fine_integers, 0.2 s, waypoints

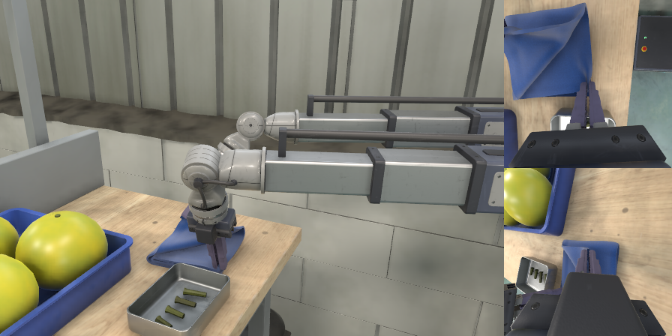R 816 240 970, 41 49 -77, 12 -87 -49, 3. L 693 325 927, 4 -30 -95, -99 -13 0, 4. Camera 349 963 1402, 37 -86 -35, -92 -40 1
81570,24028,97029,-25482,-25,-5918,322,69331,32521,92661,21901,-19278,3424,360

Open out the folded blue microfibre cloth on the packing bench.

81549,23838,97237,-25338,264,-5950,0,69323,32513,92851,21783,-19180,3665,0
